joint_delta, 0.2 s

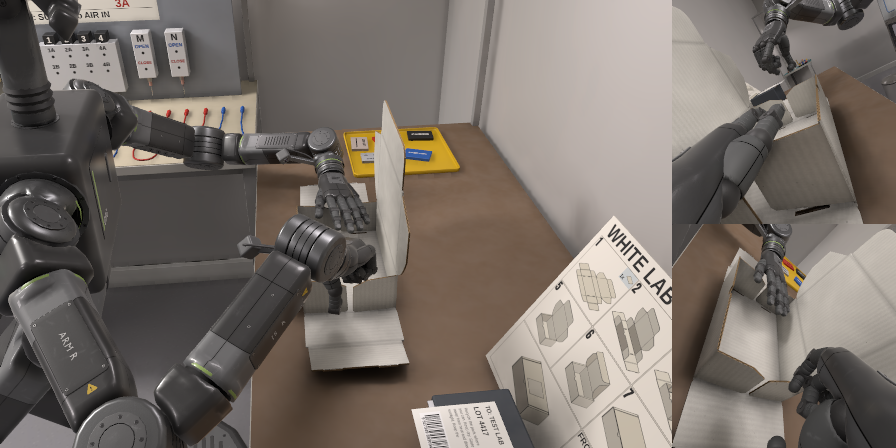R joints 54 62 -40 115 89 -65 -21, 449 -212 105, 17 7 -98, 46 88 14, 29, tips 16 16 107, 16 77 107, 6 44 75, -10 40 66, -21 39 59. L joints 48 34 -43 80 114 -70 -59, 478 75 14, -14 -51 -85, -13 86 -50, 30, tips 55 -104 74, 27 -143 97, 5 -154 102, -17 -145 97, -40 -123 86. Torso joints 277. Base. Camera 302 -920 720, 15 82 -56, 98 -20 -1

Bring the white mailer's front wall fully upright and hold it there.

R469565529509563507515499t500500500i500500500m501500500r500500499l500500500 L498495496485503492501499t499499500i499500500r500501500l499498495 B500500500
